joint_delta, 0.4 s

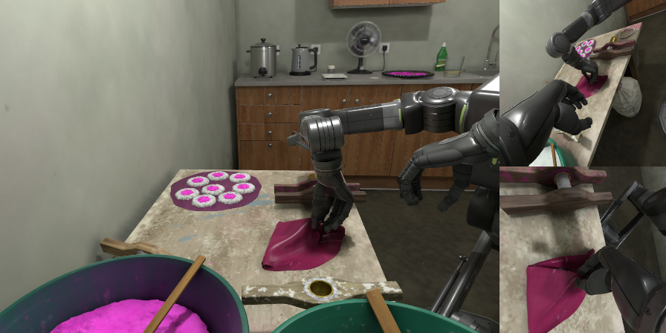R joints 78 60 -62 110 92 -106 -127, 447 -301 53, 46 1 -89, -89 8 -46, 0, tips 16 37 125, 22 51 126, 4 48 126, -12 47 122, -27 49 109. L joints 118 25 -91 100 115 -52 -11, 441 -69 201, -1 -8 -100, -9 99 -8, 27, tips 15 -26 125, 21 -68 126, 4 -67 125, -12 -68 121, -27 -70 109. Torso joints 170. Camera 1009 139 476, -59 -72 -36, -77 64 -3

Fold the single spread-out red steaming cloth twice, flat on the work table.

R500526460567496479376500t500511497i499492497m500496498r500500500l500500500 L501500501500500499500499t500500500m500500500r500501500l500500500
